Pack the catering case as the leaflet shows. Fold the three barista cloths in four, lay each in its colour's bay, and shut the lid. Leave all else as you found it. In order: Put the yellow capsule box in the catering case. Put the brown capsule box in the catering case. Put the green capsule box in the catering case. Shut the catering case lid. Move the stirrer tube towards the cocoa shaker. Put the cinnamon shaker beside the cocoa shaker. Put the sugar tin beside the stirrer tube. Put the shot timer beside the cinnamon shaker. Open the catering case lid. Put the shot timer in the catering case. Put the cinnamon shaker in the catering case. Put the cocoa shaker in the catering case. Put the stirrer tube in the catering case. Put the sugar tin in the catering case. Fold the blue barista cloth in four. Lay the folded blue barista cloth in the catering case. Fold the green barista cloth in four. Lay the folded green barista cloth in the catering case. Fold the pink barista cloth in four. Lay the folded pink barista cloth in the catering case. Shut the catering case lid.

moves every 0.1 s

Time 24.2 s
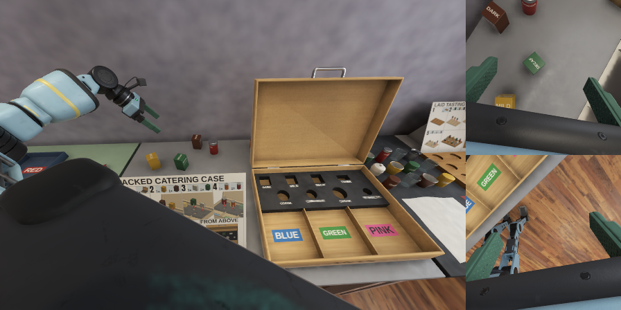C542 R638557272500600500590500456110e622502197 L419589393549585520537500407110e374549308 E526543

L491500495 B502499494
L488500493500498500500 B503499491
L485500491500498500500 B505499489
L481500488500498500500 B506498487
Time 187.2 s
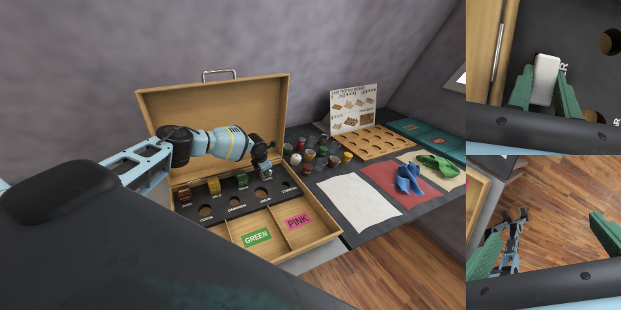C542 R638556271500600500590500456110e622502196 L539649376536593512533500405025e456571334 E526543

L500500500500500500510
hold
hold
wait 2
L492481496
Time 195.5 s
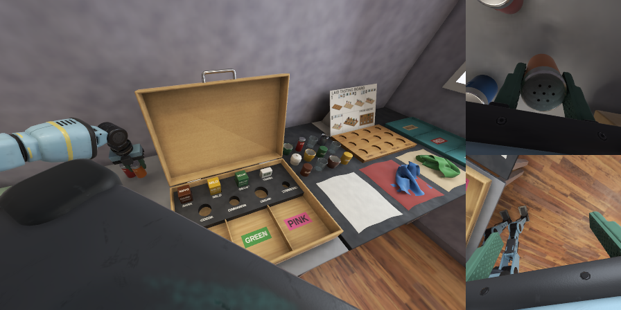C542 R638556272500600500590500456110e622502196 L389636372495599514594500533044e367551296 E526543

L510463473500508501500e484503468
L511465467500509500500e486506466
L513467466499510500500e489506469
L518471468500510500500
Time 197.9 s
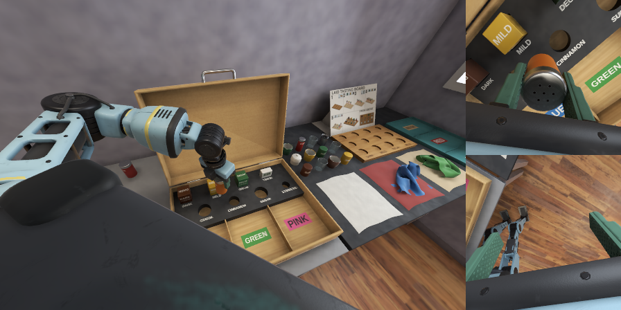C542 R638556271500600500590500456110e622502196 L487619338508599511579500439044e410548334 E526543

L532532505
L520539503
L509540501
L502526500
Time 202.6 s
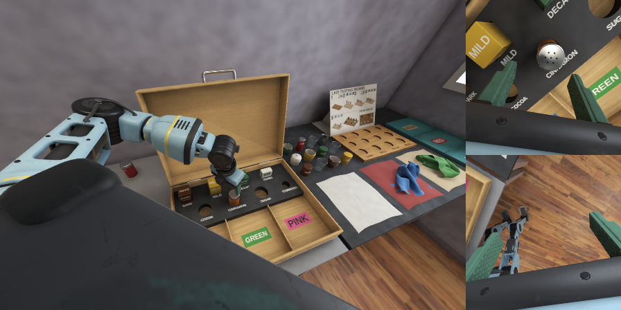C542 R638556272500600500590500456110e622502196 L494626340509599512580501439066e415551336 E526543

L470469501500496500500e467485488
L463477501501492500500
L457485501501490500500
L453491501500490500503
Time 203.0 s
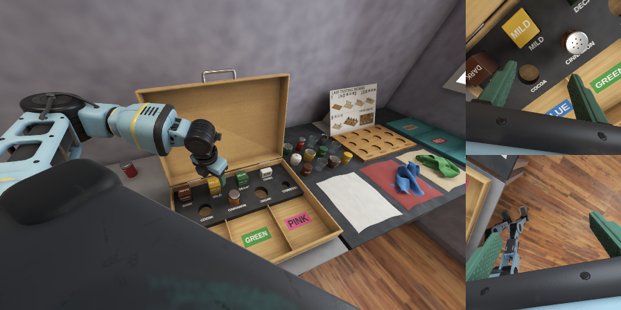C542 R638557272500600500590500456110e622502196 L478615340508599514585501448066e398547328 E526543

L451492500500490500500
L451492500501489500500
L452492500501489500500
L452492501500490500500
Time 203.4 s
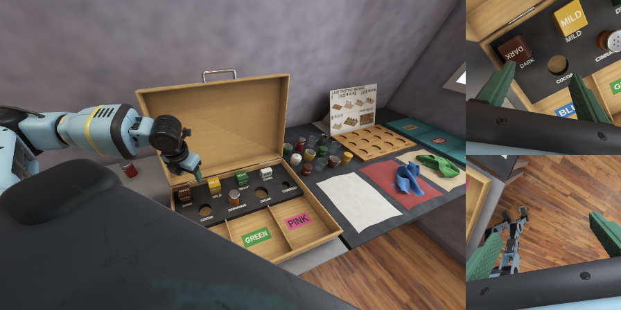C542 R638556272500600500590500456110e622502196 L457612340506598516593500462069e379548313 E526543

L451492501500490500500
L451492501501489500503
L452493501501489500500
L452493501501489500500e478509457
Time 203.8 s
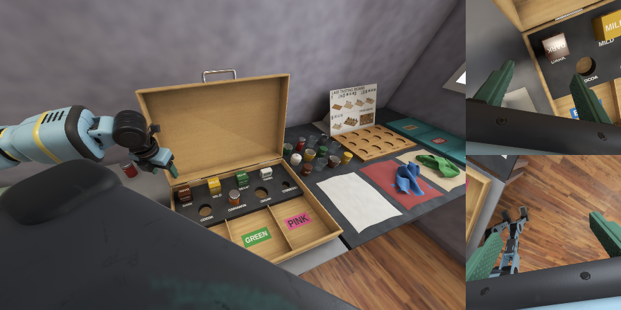C542 R638556272500600500590500456110e622502196 L438609341504598518597500475072e365550294 E526543

L453495503501489500500
L453497507501489500500
L455502514500488500500
L458507520500487500503
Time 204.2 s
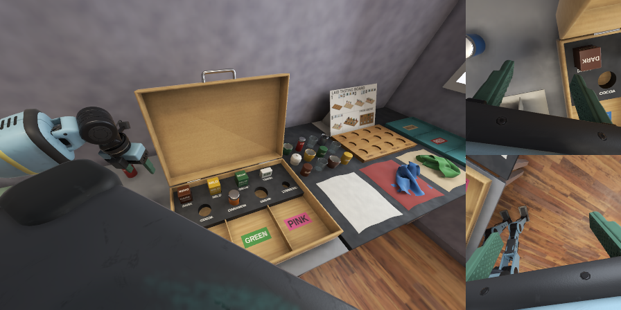C542 R638556271500600500590500456110e622502196 L417606342502598519600500492072e359552278 E526543

L459510523500486501500e499503495
L459510525500486501500e500503499
L460510526500486500500e501501503
L460510525500486500500
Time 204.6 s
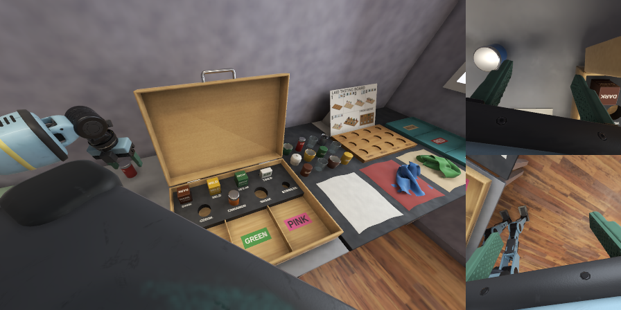C542 R638556271500600500590500456110e622502195 L396611354497598518599500516075e359553277 E526543

L460510525501486501500
L460513525501486501505
L462515525500486500500
L466516526500487500500
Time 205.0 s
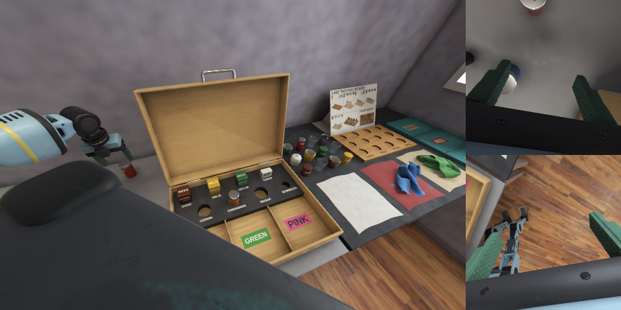C542 R638556271500600500590500456110e622502195 L379616365494598518593500537080e360552282 E526543

L471521527500492501497
L475526528
L478530530501500500500
L482530529
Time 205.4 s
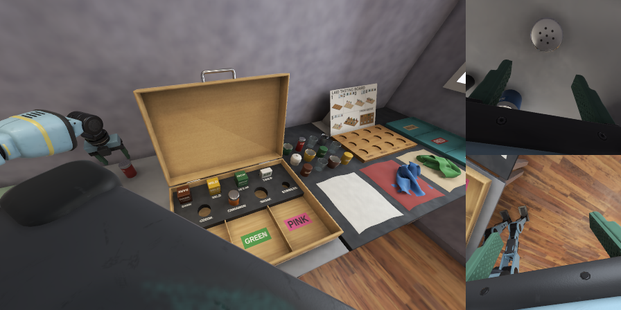C542 R638556271500600500590500456110e622502195 L367627377492598517590500543077e366551294 E526543

L489519519
hold
hold
L501500499
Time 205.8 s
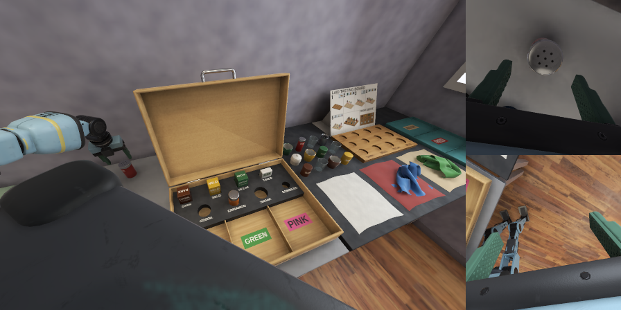C542 R638556271500600500590500456110e622502195 L364632382492598517590500543077e369551300 E526543

hold
hold
L501501500
L501502500
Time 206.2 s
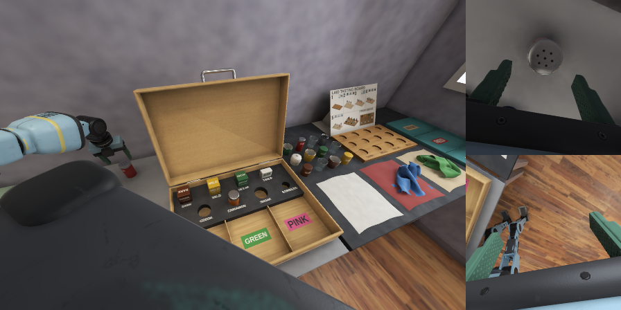C542 R638556271500600500590500456110e622502195 L364632381492598518590500543077e369551299 E526543

hold
hold
hold
L498511502500500501503
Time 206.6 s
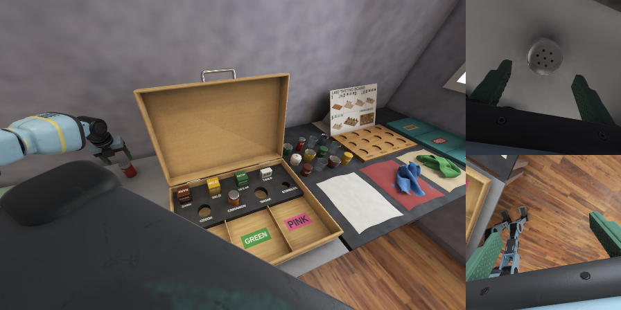C542 R638556271500600500590500456110e622502195 L364633382492598518590500543077e369551300 E526543

L496522504500500501497e509500513
L496527506
L496526507
L497529504
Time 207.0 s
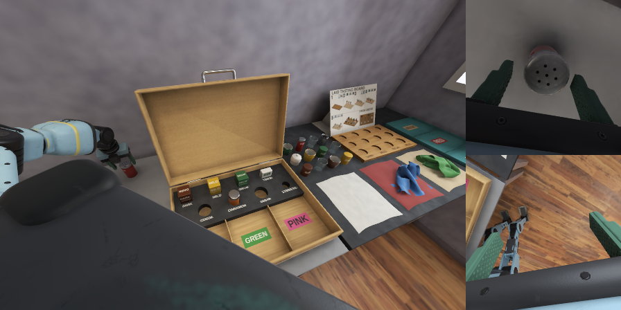C542 R638556271500600500590500456110e622502196 L363644384491598517590501543074e374553307 E526543

L498525504501499500500
L499515503
L500505501500500500503
hold
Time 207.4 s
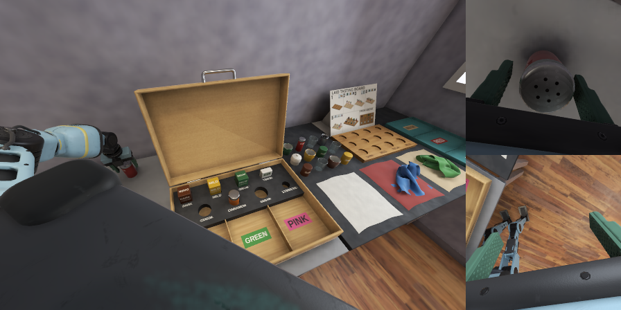C542 R638556271500600500590500456110e622502196 L363651386491598518590500544077e378556311 E526543

L500500500
L500500500500500500496
hold
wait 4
L499499500
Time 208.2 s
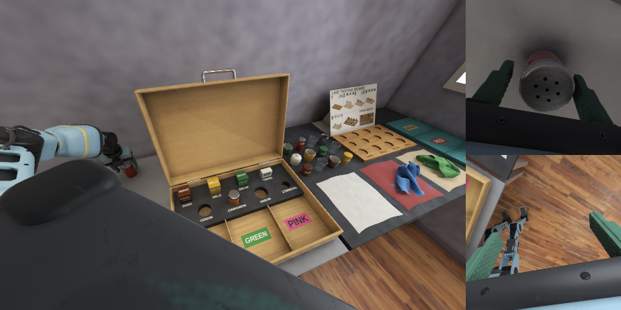C542 R638556271500600500590500456110e622502196 L363651386491598518590500544073e378556311 E526543

hold
hold
hold
L500500500500500500460
L500500500500500500460
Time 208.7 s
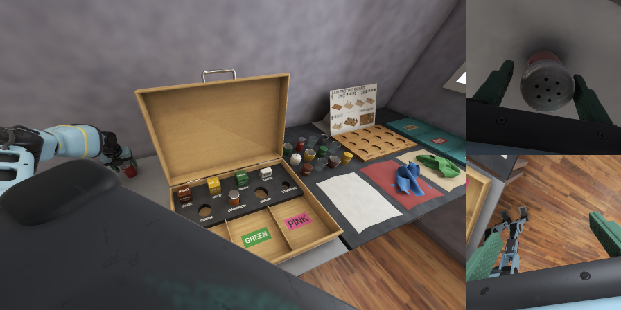C542 R638556271500600500590500456110e622502196 L362651386491598518590500544066e378556311 E526543

L500500500500500500460
L500500499500500500460
L500500499500500500490
L500500500500500500490
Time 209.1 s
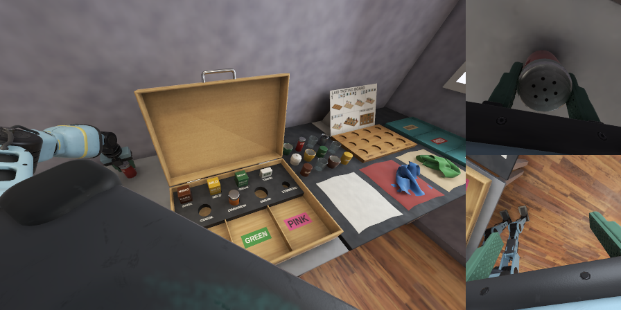C542 R638556271500600500590500456110e622502196 L362651385491598518590500544052e378556311 E526543

L500500500500500500490
hold
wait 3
L500480498
L501459496
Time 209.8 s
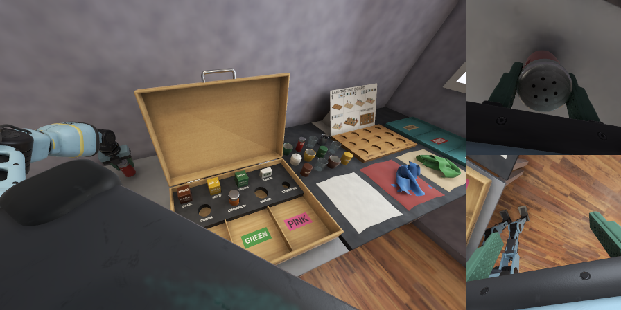C543 R638556271500600500590500456110e622502195 L362645385491598518590500544052e376555309 E526543

L503452493
L507457489500501500500
L513464482500504500500
L519470476500507500500
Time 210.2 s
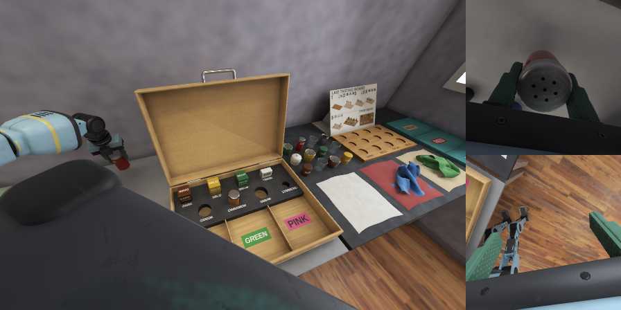C542 R638556271500600500590500456110e622502196 L366629380491598518591500541052e367551296 E526543

L523474471500507500500
L525476468499507499500
L527477467499508499500e489507469
L528478468500508499500e491508472
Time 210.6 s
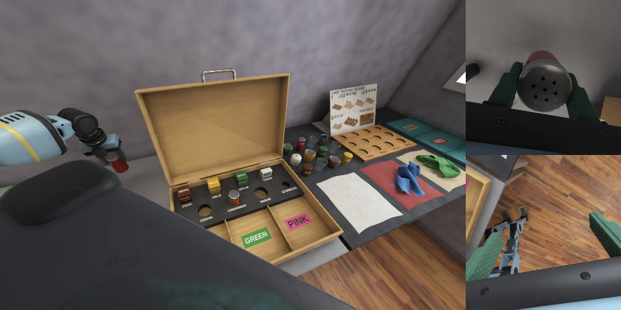C542 R638556271500600500590500456110e622502196 L377617364494598519596500529052e360552282 E526543

L532482470500509500500e494505478
L536484473499511500500e496502485
L540491475498512500500
L544488479500512499500
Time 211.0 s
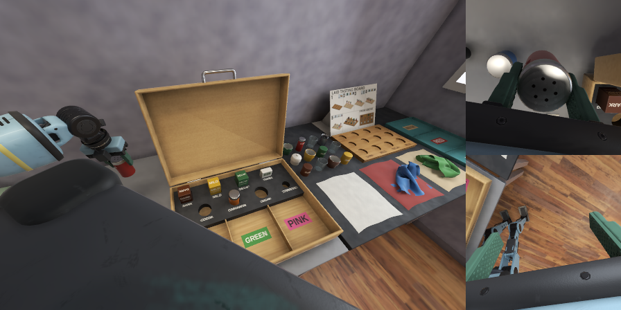C542 R638556272500600500590500456110e622502196 L394610354497598520599500513052e359555275 E526543

L544492477499512499500
L543492477499512499500
L543491478500513500500e502501507
L543492479500513500500e503501511
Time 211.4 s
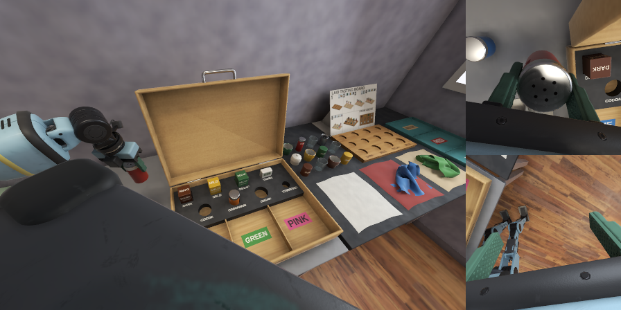C542 R638556272500600500590500456110e622502196 L413607344501598521600501495052e359554276 E526543

L544495481500512499500e504498515
L544499484499512499500
L545503488499511500500
L546505493500510500500
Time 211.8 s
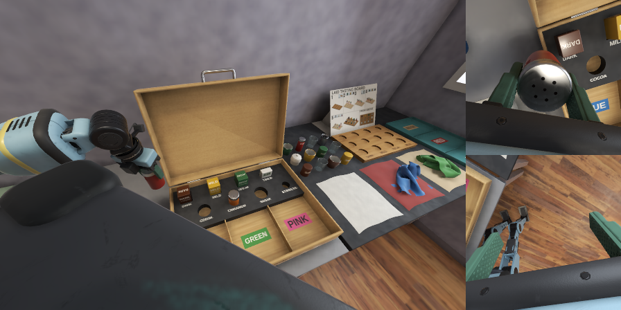C542 R638556271500600500590500456110e622502195 L432606337504598520597500478052e362551285 E526543

L546509494500511500500
L545509495500511499500
L546509495500510499500
L545511495500510500500e531492542
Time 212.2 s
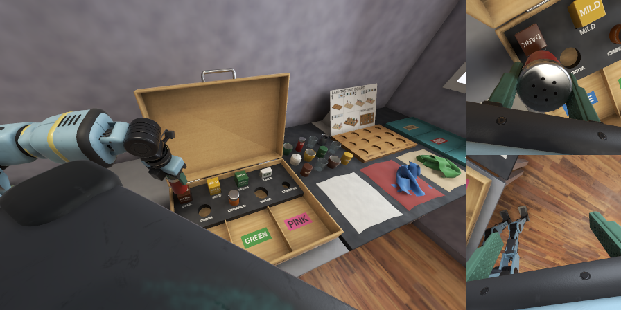C542 R638556271500600500590500456110e622502196 L452611334507598519593500462052e372549304 E526543

L541517493500508500500e532494538
L535524490500505499500e531499533
L525535488e527508526
L517538491
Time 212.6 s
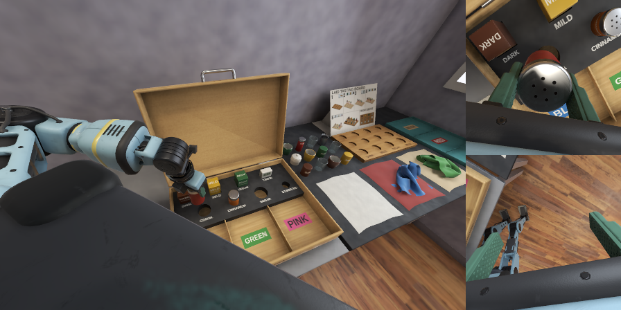C543 R638556271500600500590500456110e622502196 L466623330509598518590500456052e385549319 E526543

L510541494
L504545495
L502528498
hold
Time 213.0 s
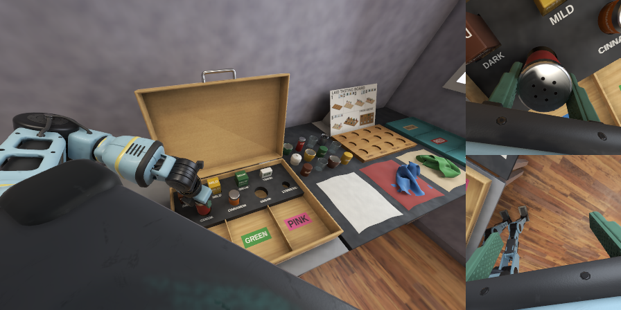C543 R638556271500600500590500456110e622502196 L468638329509598518590500457052e392556323 E526543

hold
hold
L499500500
L500502501
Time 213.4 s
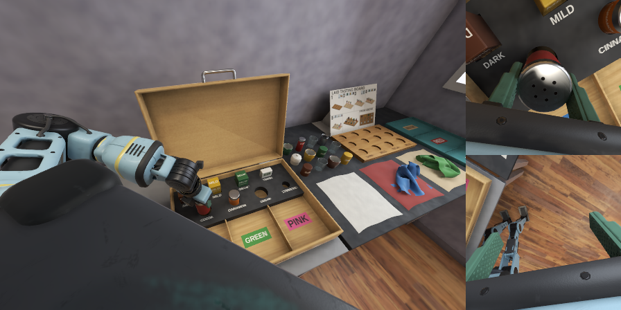C542 R638556272500600500590500456110e622502196 L468638329509598518590499457052e391556323 E526543

L501504501
L501505501
L501505501
L501505500
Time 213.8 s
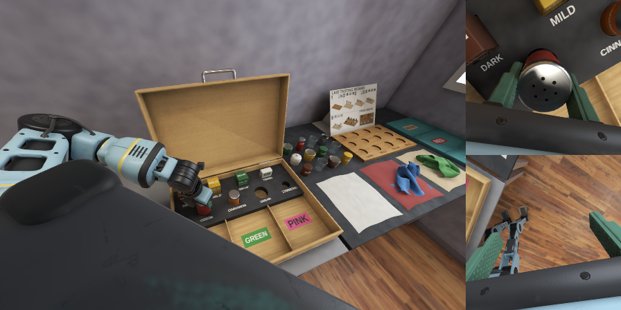C542 R638556272500600500590500456110e622502196 L469640330509598518590500457052e392556324 E526543

L500505500
L500505500
L500505500
L500505500
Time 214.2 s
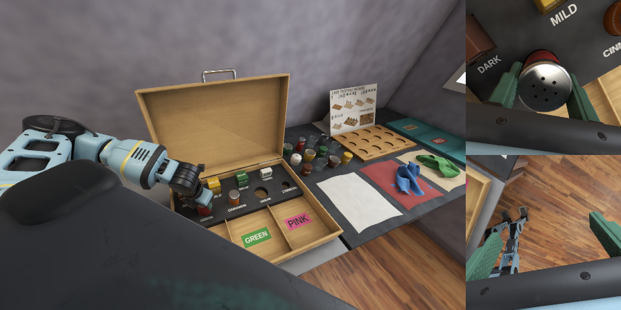C542 R638556272500600500590500456110e622502196 L469642330509598518590500457052e393558324 E526543

L500505500
L500505500
L500504500
L500504499
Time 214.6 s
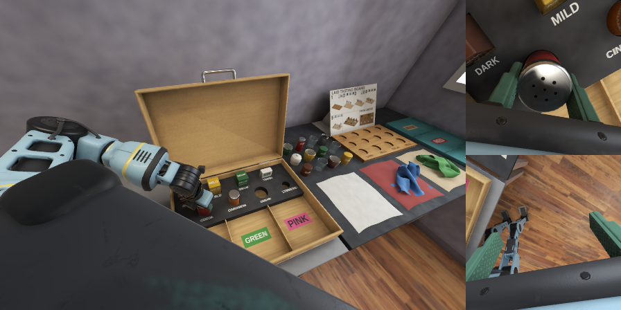C542 R638556272500600500590500456110e622502196 L469645330509598518590500457052e394559325 E526543

L500505499
L500505500
L501505500e504499503
L501505500
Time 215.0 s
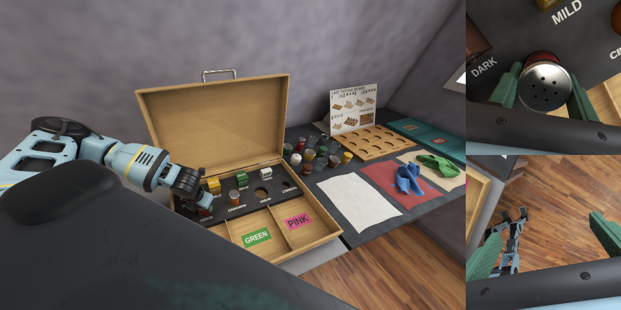C542 R638556271500600500590500456110e622502196 L469647329509598518590500457052e395559325 E526543

L501505500
L500505499
L500500500
hold
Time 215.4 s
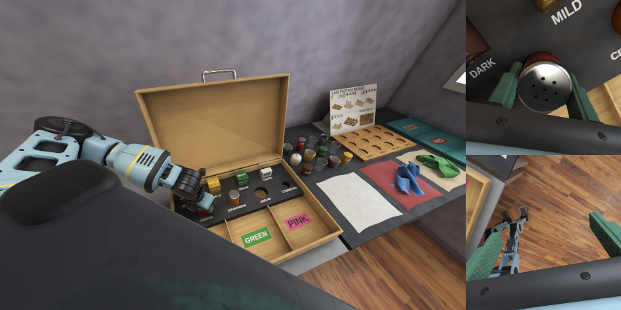C542 R638556271500600500590500456110e622502196 L469648330509598518590500457052e395559326 E526543

hold
hold
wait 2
L500500499500500500514
L500500499500500500511
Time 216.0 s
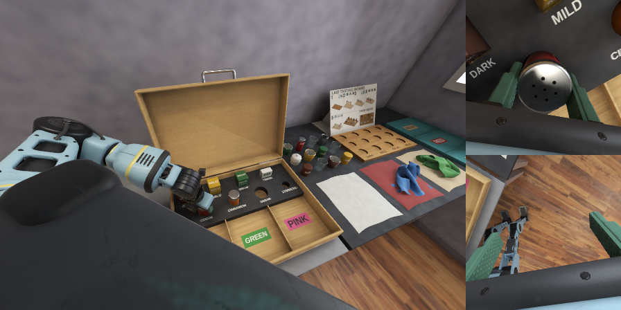C542 R638556271500600500590500456110e622502196 L469648329509598518590500457056e395559325 E526543

hold
hold
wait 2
L497479497
L495459496
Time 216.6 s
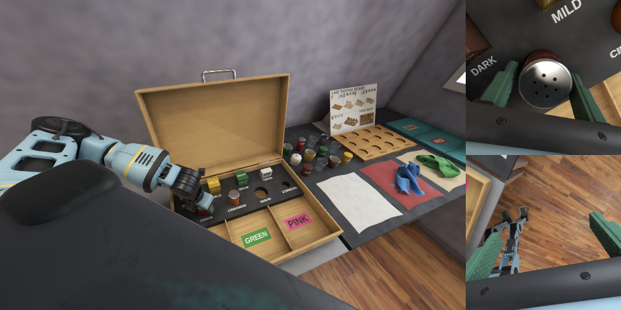C542 R638556271500600500590500456110e622502196 L469647329509598518590500457063e393558324 E526543

L494452500
L494454505
L492455511
L489457514e484482487
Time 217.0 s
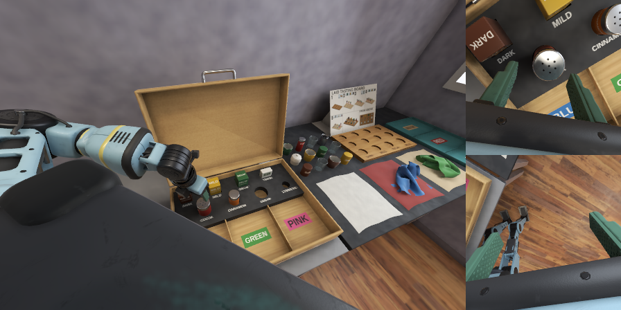C542 R638556271500600500590500456110e622502196 L466626330509598518590500456063e386550319 E526543

L480464513499497501500
L470474510500494501500
L460483508500492500500
L452490506500490500500
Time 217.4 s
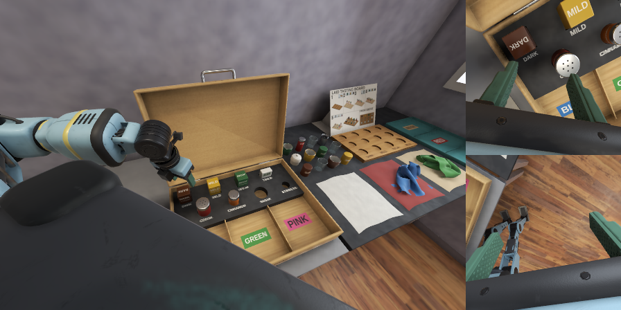C542 R638556271500600500590500456110e622502195 L455611335508598519592500462063e374548307 E526543

L449493505500489500500
L449493504500490501503
L449492504500490501500
L450493504500489500496
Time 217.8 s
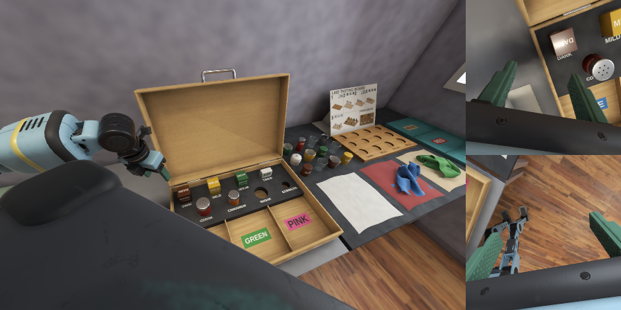C542 R638556271500600500590500456110e622502195 L430607337505598519598500479066e362551286 E526543

L451495503500488500500e488510460
L454497501500487501500e491510465
L457499499500486501500e494508469
L458502498500484501500e496506471
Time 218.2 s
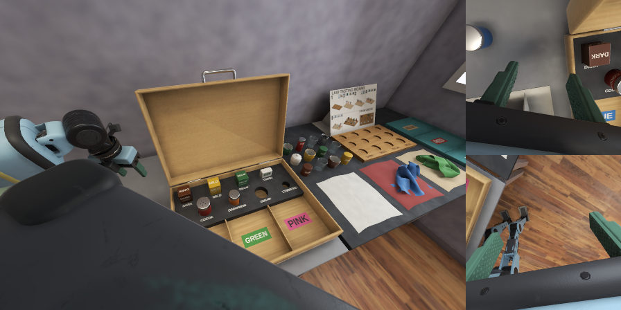C542 R638556272500600500590500456110e622502196 L410606338501598520600500498062e358556270 E526543

L458504497500483500500e497505472
L458505496500483500500e498505474
L459504496500483500500e499504477
L460506496500483501500e500503480
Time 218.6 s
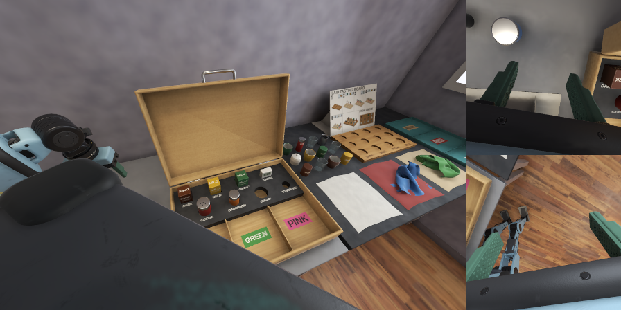C542 R638556272500600500590500456110e622502196 L392608337496598519597499524062e357558259 E526543

L461505496500484501500e500503482
L461503496500484500500e501503484
L461504495500483500500e501502486
L461505494500483501503e501502488
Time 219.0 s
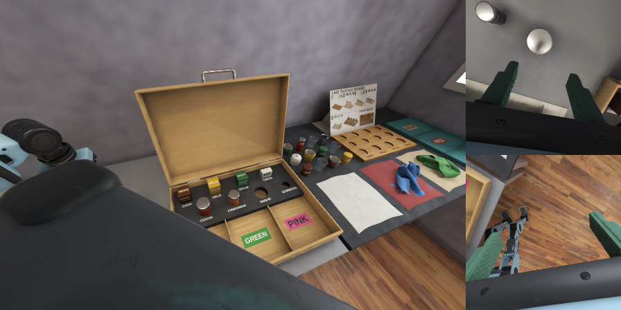C542 R638556271500600500590500456110e622502196 L376610335492598517590500545062e357559251 E526543

L461504495500484501500e501502489
L460509495500485500497e501502492
L462517497500488500500e501503494
L466524498500493500500e501504497
